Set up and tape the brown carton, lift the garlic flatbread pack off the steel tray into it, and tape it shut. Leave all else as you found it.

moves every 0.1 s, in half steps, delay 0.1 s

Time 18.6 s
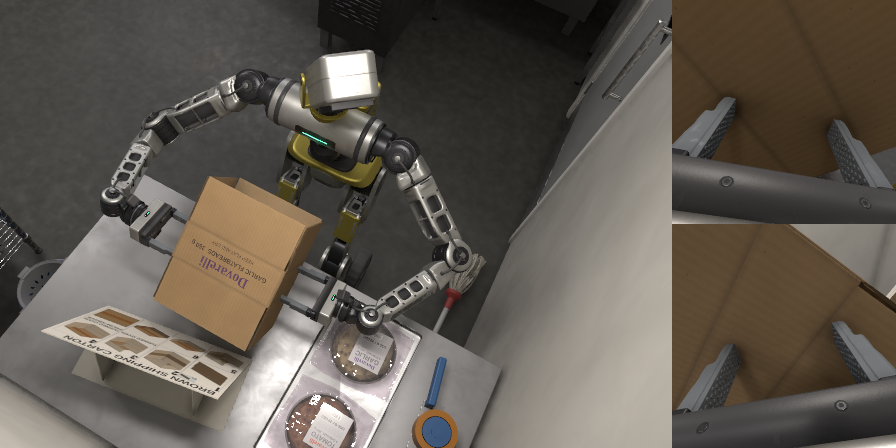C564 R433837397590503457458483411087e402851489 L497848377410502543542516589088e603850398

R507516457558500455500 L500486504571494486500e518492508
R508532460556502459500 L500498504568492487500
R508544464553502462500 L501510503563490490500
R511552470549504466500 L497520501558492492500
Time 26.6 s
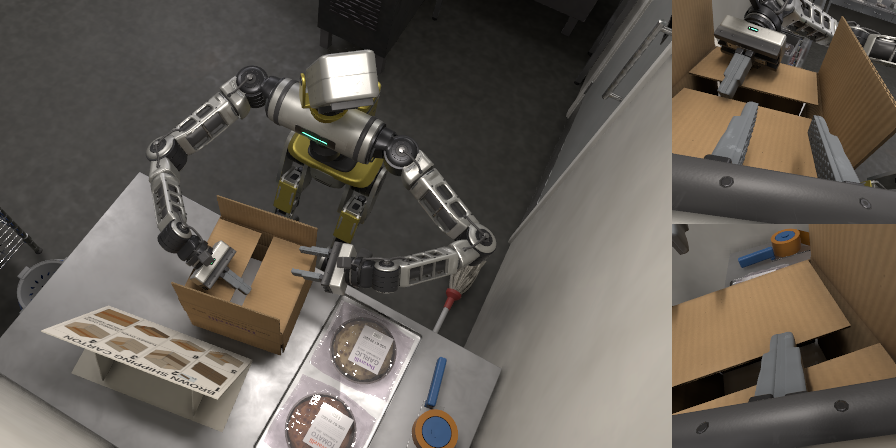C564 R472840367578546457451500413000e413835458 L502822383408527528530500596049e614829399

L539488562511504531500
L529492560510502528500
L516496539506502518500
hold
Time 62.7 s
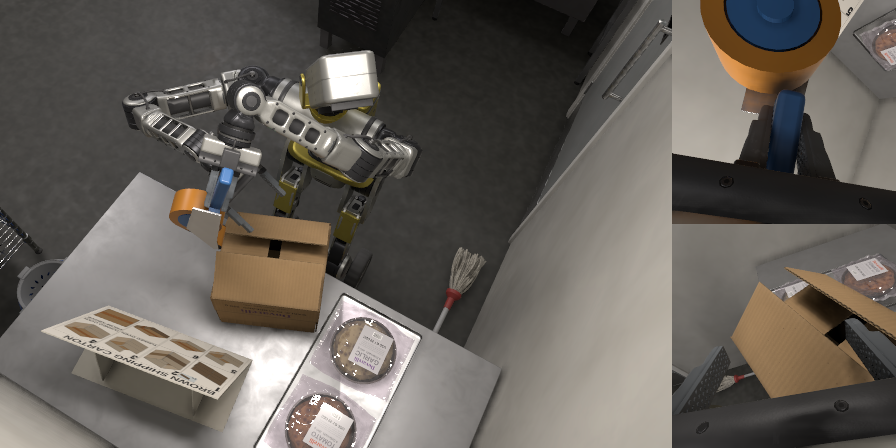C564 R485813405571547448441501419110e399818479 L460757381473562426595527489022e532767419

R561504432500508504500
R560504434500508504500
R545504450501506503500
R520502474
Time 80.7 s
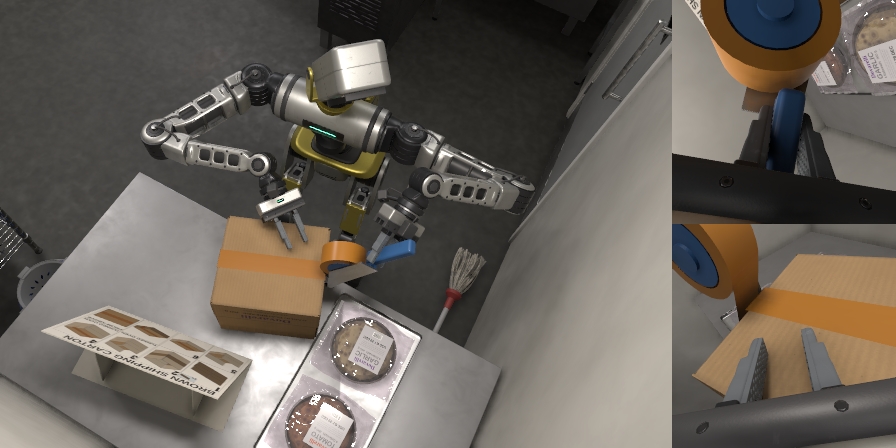C564 R501837398543539419412500453033e410827465 L547811376450548427575565491022e637817429

L508498497500500504490
hold
L499500497
hold
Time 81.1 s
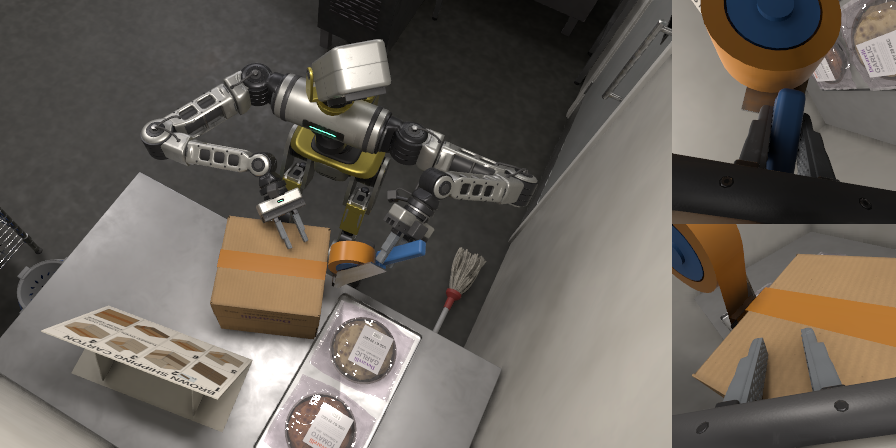C564 R501837398543539419412500453033e410827465 L551810375449547428574567491022e640818434

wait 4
L498500495
L497500492
hold
hold
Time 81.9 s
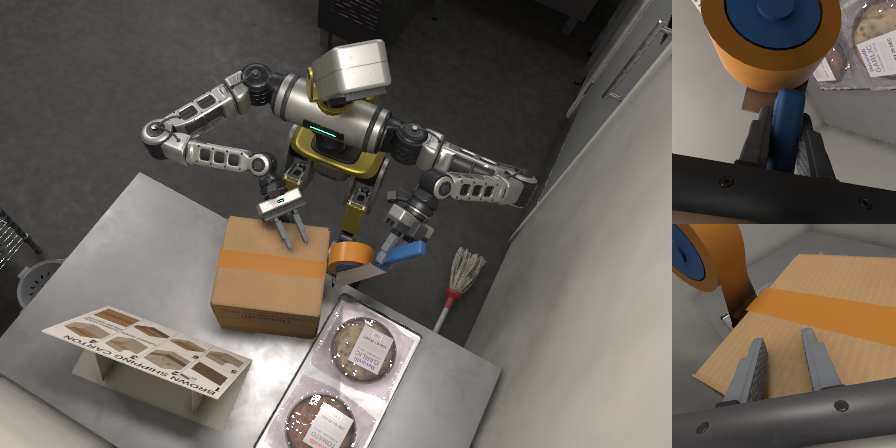C564 R501837398543539419412500453033e410827465 L550810375449547428574567491022e639818433

hold
R483492499 L505456504
R469458502514504502504 L510414508501498503500
R463444500521514491500e490440513 L511414505505496509500e487486475
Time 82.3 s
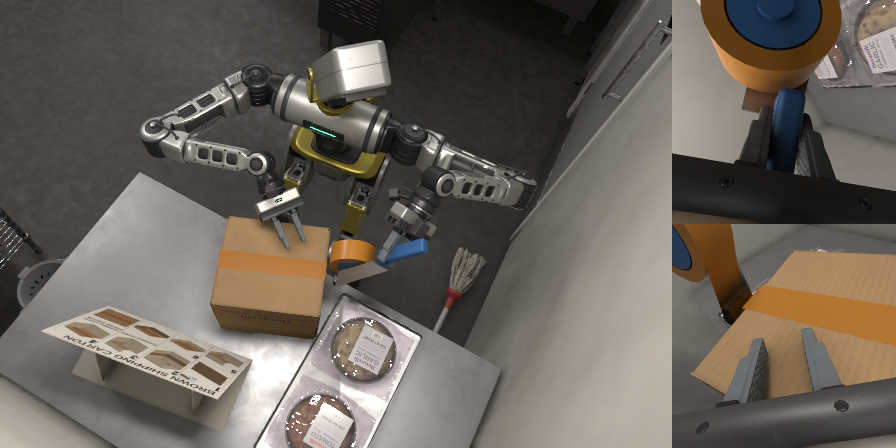C564 R499835398542543420411501454034e409825466 L551804375450547428574567492022e639817432

R462464502535526484506 L516442494511490515500e485482479
R463482500544534477500 L522488473521482526500
R466494499549538475505 L525534456532474537500
R465498500552540474500 L531560446538468544500
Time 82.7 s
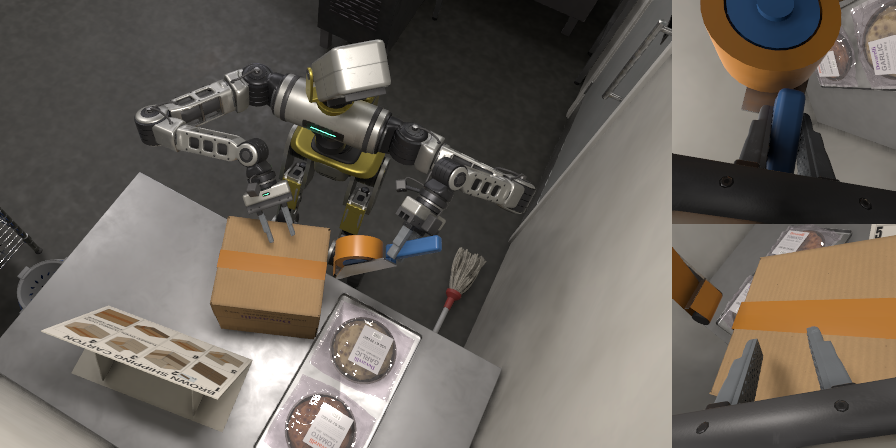C564 R491828398533559427406524476048e408814467 L555797371450549429564577508022e636815427

R465496500551540472506 L532570444542468546500
R457498499552538470500 L533574442542466546500
R451500499552536470507 L533576442540464545500
R442498497551534467500 L534576440539462542500
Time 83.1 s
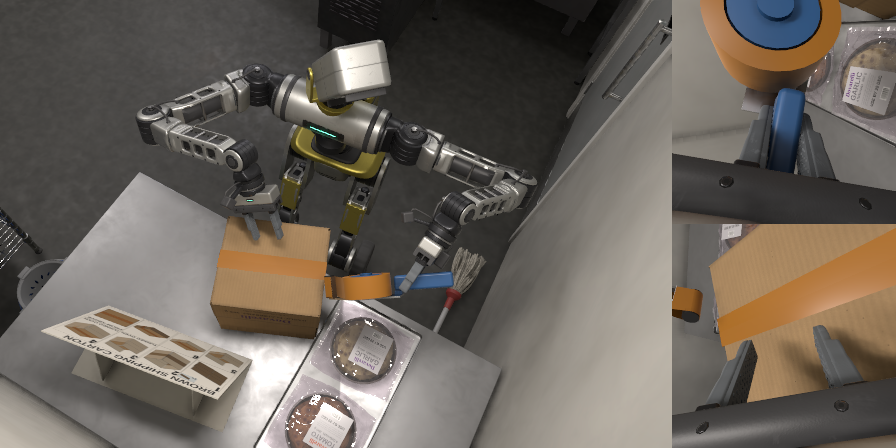C564 R482827398529579446413545518061e410811466 L562813359451554432528584546022e639818433

R436500497552532465506 L534576440539460542500
R428502496550532463500 L534576440537458542500
R422500493549530462507 L535576439536456539500
R419502492549528460500 L535576439536454539500
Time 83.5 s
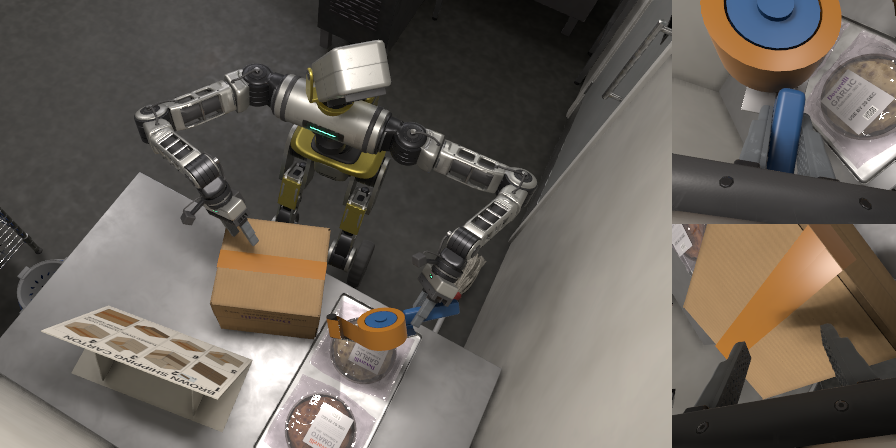C564 R467827397542586470436551557074e409812467 L570830345455559433484569571022e640819434

R420508490548528457506 L535578439534452538500
R428518491546526457500 L535578437532452537500
R438530493544524453500 L535578437531450535500
R449548492541522450500 L536580435529446534500
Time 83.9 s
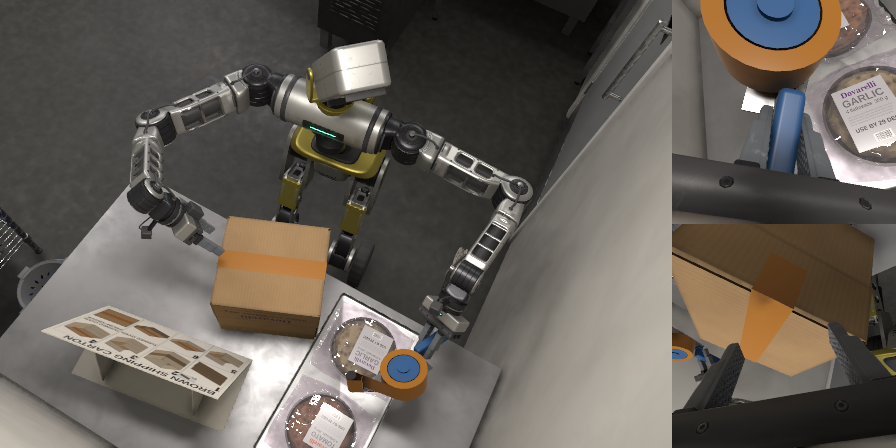C564 R450830395565575489467541585080e409816467 L579848331463566434441538571022e637821429

R456564490538522446505 L536582435526444531500e471510455
R464576492536522446500 L536580435525446528500e464508450
R471582492535522443500 L535576439523450527500
R471584492535520443500 L523572455516462520500
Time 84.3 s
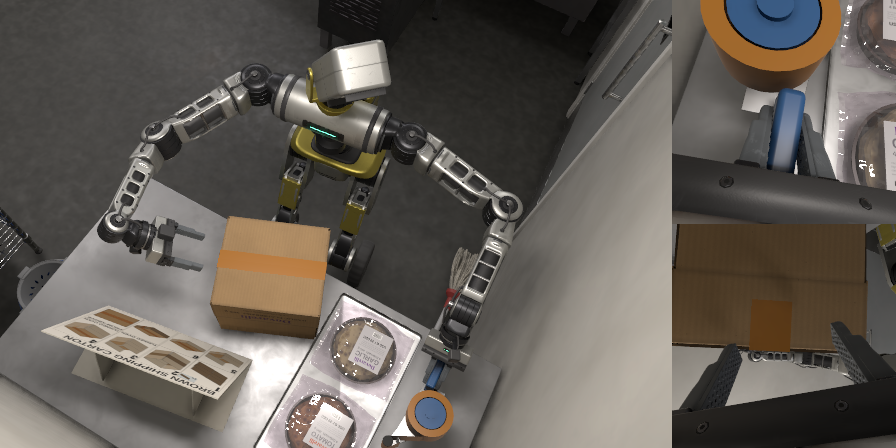C564 R441844393589544494496521598085e410828465 L587867317475574437411508544022e630823419

R472578490531518448500 L513568475508478512500
R483548495518512467500 L503560488502490505500
R496518498506506490503 L500552496
L498538499
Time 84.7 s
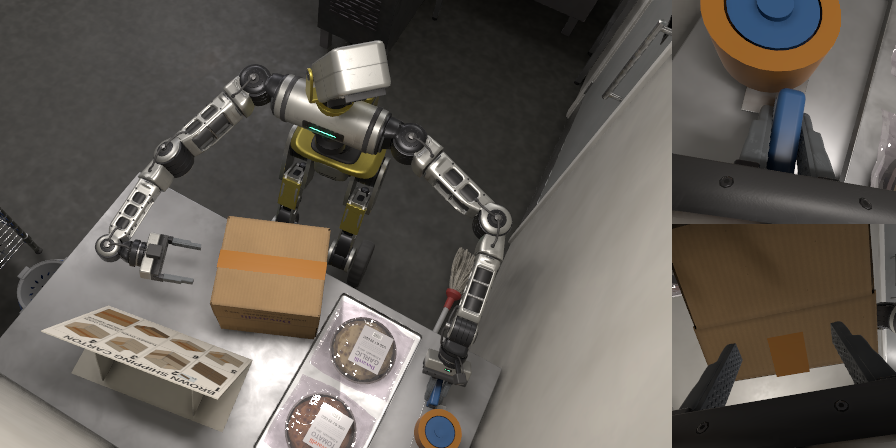C564 R437857391598515489511502599085e417840460 L590883311479577439405498530022e624828413

L500528500496502498510
L498514499496500498506
hold
hold
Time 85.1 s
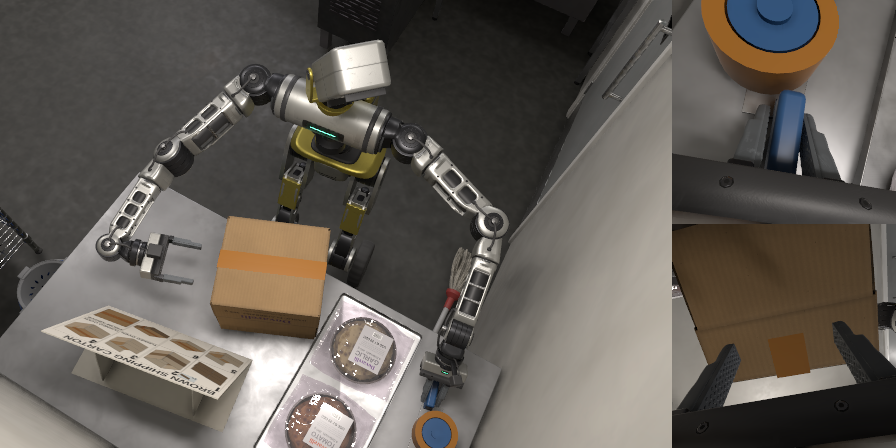C564 R437858391598516489511502599088e416840461 L590888311479576438405499530028e623830412

L499502502500502500527
L499502502
hold
hold
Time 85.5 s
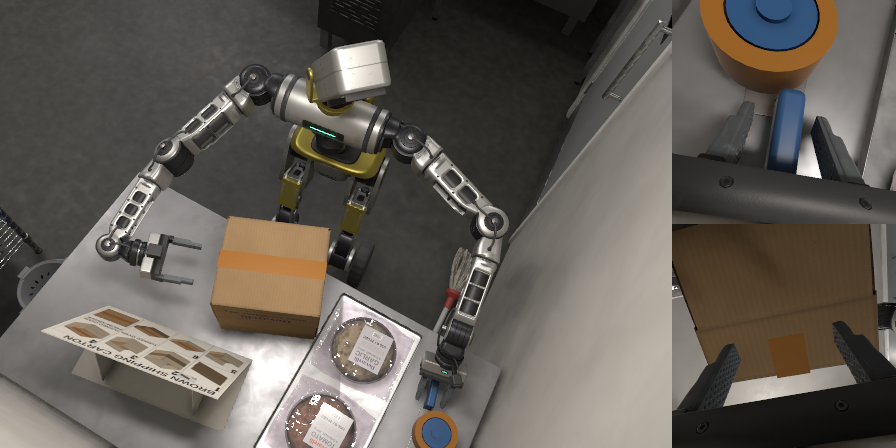C564 R437858391598516489511502599088e416840461 L590888311479576438405499531055e623830412

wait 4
R498500499 L501500503
hold
hold
hold
L500458500
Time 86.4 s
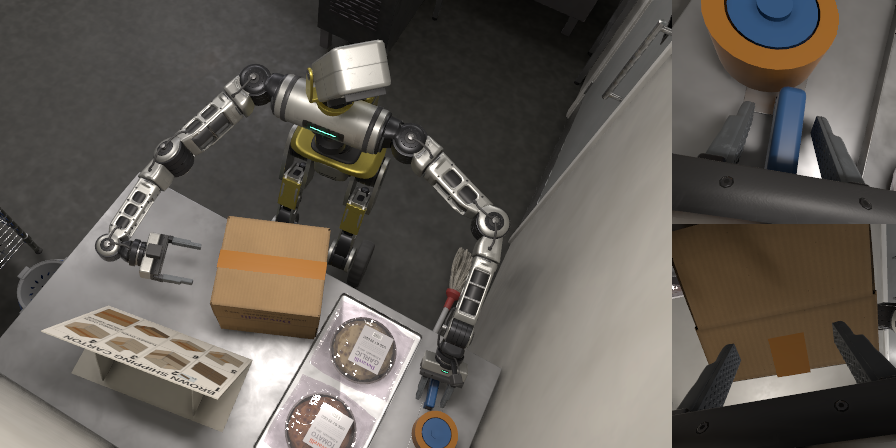C564 R437857391598516489511502599088e417840460 L590888312479576438405499531055e624830412

L498420504502498501503
L489420515509494510500
L474444530519492523503
L461466546528486538500
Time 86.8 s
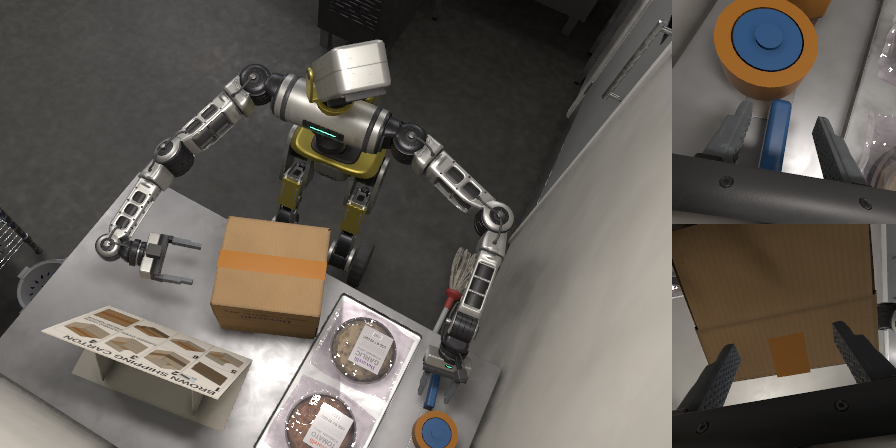C564 R437857391598516489511502599088e417840460 L589876313478577440404495528058e625826414

L448482561536482550505
L442490567540480554500
L440492566543478553504
L442492567546480550500
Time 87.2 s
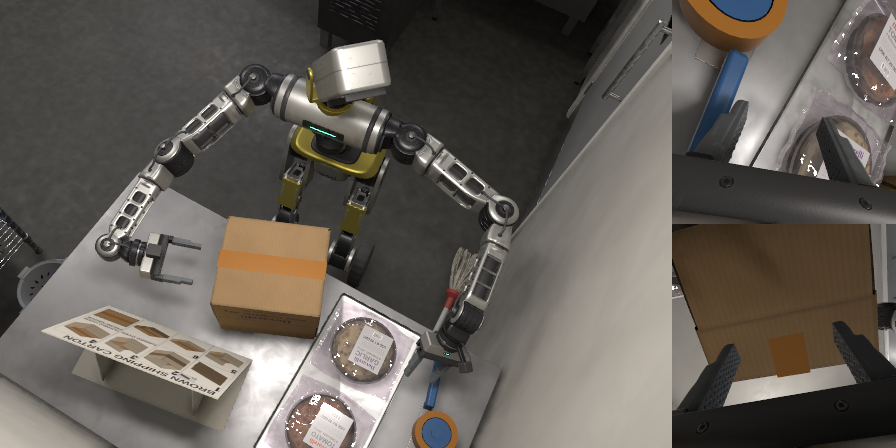C564 R437858391598516489511502599088e417840460 L578870325458579455410457510066e629825417

L441490568547480548505
L442488567550480547500
L442488567551480543504
L444488565555482540500
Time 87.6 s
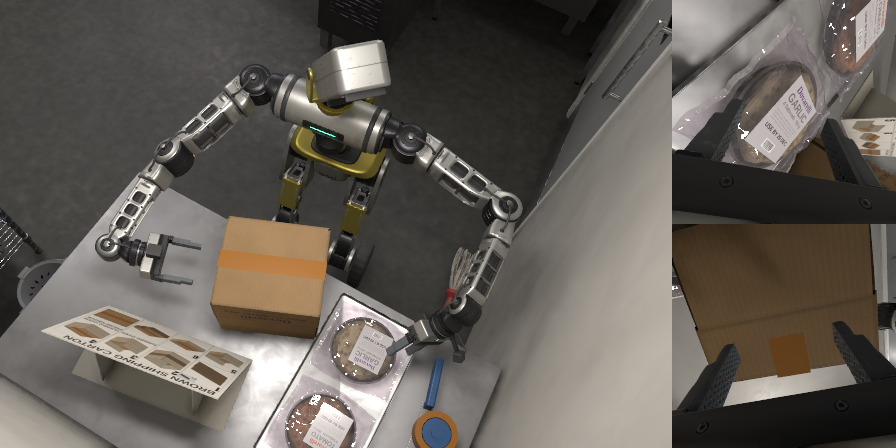C564 R437858391598516489511502599088e417840460 L565868340435571473433430477075e631826420

L444486565557484539504
L444486565558484537500
L444486565559484536500
L447486564560486532500
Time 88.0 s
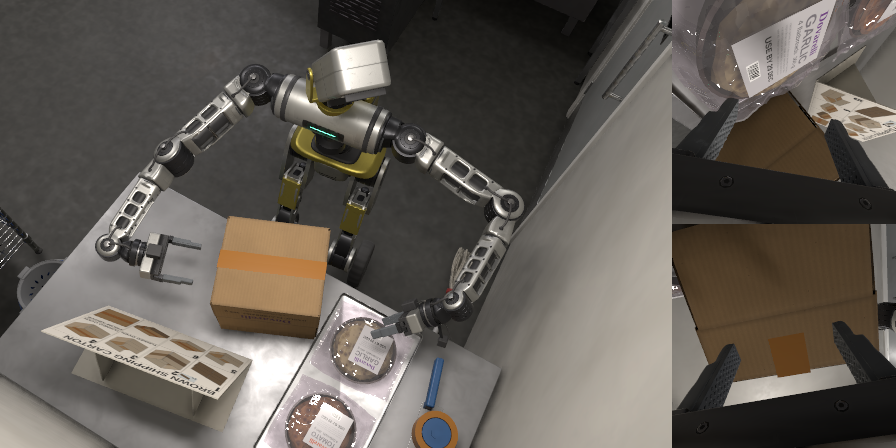C564 R437858391598516489511502599088e417840460 L553865355418556491460432438083e633826423

L449486563561490530503
L449484563562490528500
L448484563564492529500
L448484561564492529500e499502497
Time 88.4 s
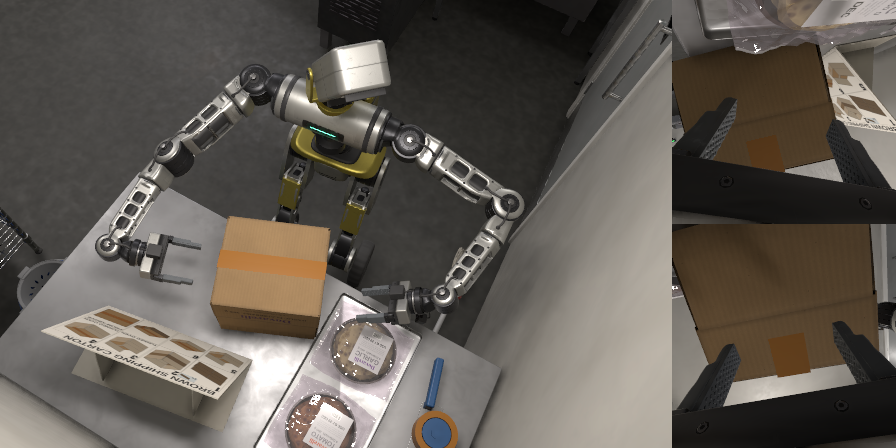C564 R437858391598516489511502599088e417840460 L541861369407536504481462410086e634827424

L453484556559492525500
L473488534535496515500
L493498512513500505503
hold
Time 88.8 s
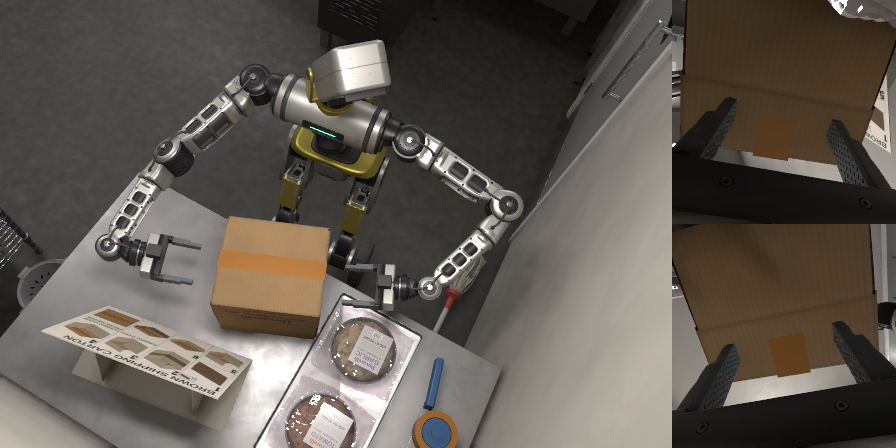C564 R437858391598516489511502599088e417840460 L531858380402517510490498401086e634828424

hold
hold
hold
R521500496 L480500502
R542500494 L459500504
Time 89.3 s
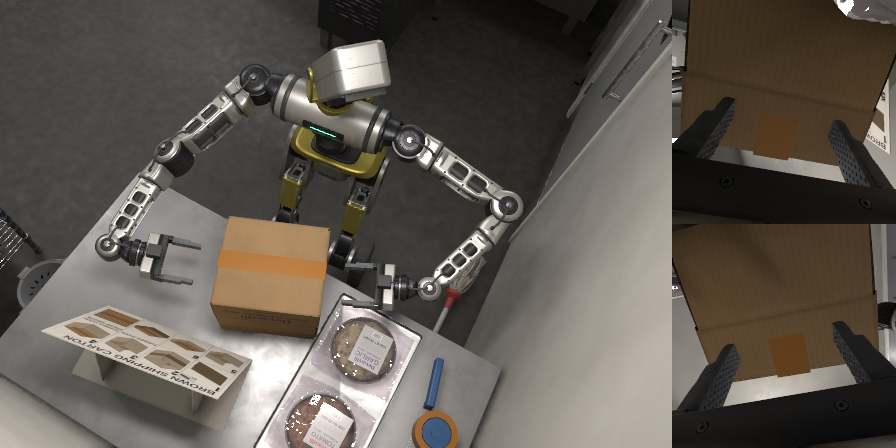C564 R437858391598516489511502599088e417840460 L531858380402516510490499401089e634828424

R550500495 L453498504
R549498497 L456498506
R543498496 L461500505
R535500495 L468500504
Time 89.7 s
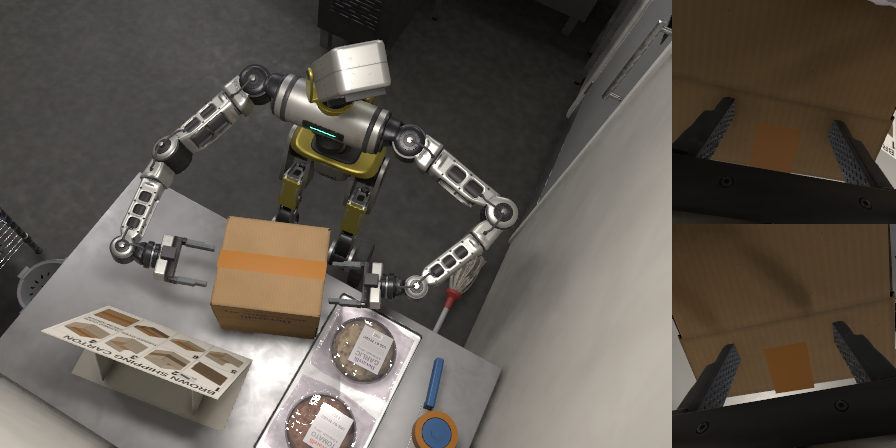C564 R447857390598516489511502599088e414844465 L522858381402516510489499401089e630830419

R525500497 L475500503
R518498499 L482500501
R519494497498500499500 L483494504497500501500
R519486497493500497500 L483484504492498503500
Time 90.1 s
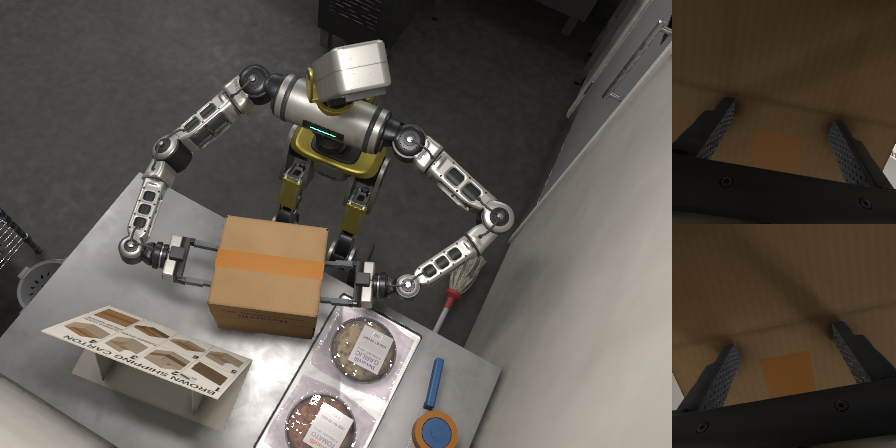C564 R451857390598517488511502599088e414845466 L518858381402516511489499401089e628831417

R515472500482500497500 L481468503482500507500
R513460501468502498500 L478456500469502511500
R511450505450502496500 L475448498452506517500
R508448506435502494500 L473446497438508524500
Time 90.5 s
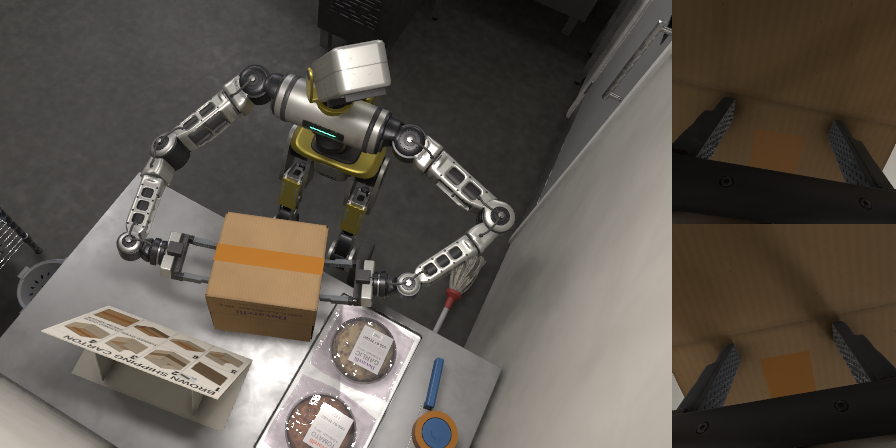C564 R450852390598513486512515598088e412845468 L517852381401513510488485402089e628831417

R507456505425500497500 L470454498430512527500
R505470504419500501500 L469466496423514528500
R504490506415502506500 L469488496417514526500
R504510506415506512500 L469508496416512523500
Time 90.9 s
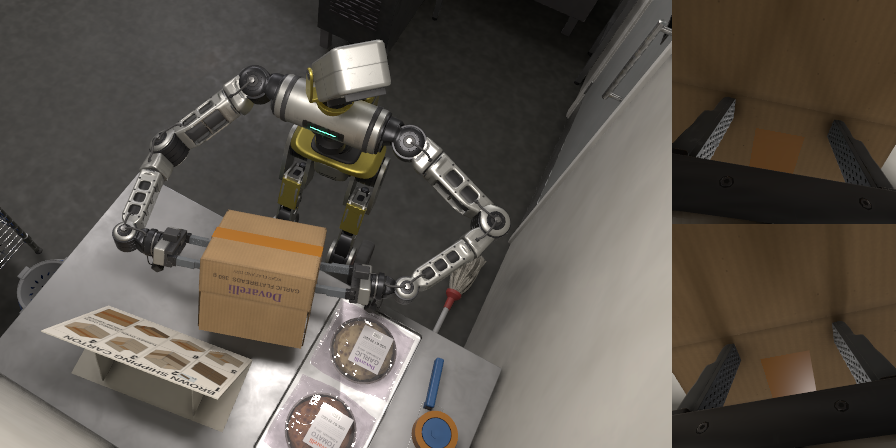C564 R448842392598502481514564576088e411848472 L514843379401502516487437424089e625835414

R504532506415508516500 L467532495415510523500
R505546504415508516500 L467546497415508523500e459542483
R505542504414508518500 L467542497416506523500e461540486
R504524506415508521500 L467526497416508525500e462538488
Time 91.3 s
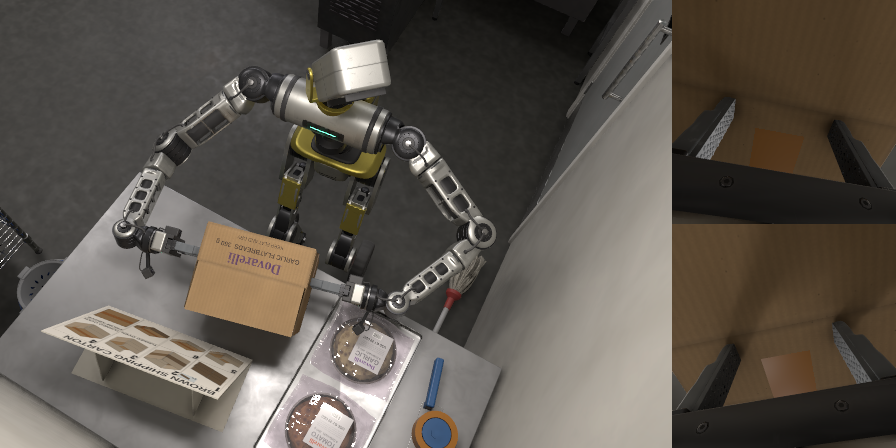C564 R445849394597500475505598521088e412854476 L510849376403500524495402478089e617843411

R504502506415508521500 L468506499416508525500e461532486
R504490506416508523500 L468490499417508528500e461524486
R506494507416508525500 L468496498417510528500
R504508506419506527500 L467510497417510526500
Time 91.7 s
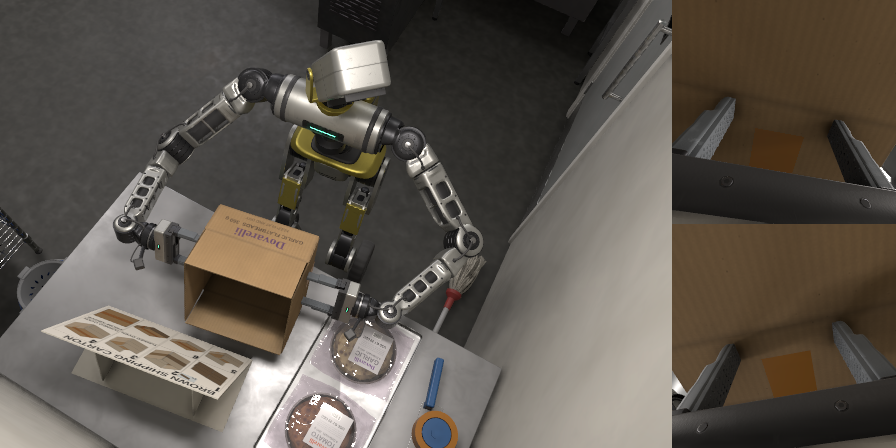C564 R443851396595500468486590460088e412859481 L506851374405499530514410540089e610849408

R503526503423500533500 L467528497416512523500
R505542504427498539500 L468544498419516518500
R507554505435498542500 L470556498423514513500
R507560503442500541500 L470560498428510511500
